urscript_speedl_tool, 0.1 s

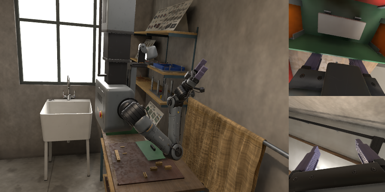R 325 108 1154, 42 -85 -32, 18 -27 95, 94. L -212 858 2167, 0 100 -1, -95 0 -31, 69. Base. Camera 914, 2 25 97, 100 -8 0

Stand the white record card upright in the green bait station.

speedl(in_tool([0.000, 0.000, 0.000, 0.00, 0.00, 0.00]), a=5) # right
rq_move(0) # right
speedl(in_tool([0.000, 0.000, 0.000, 0.00, 0.00, 0.00]), a=5) # left
rq_move(37) # left
set_base([0.000, 0.000, 0.00])
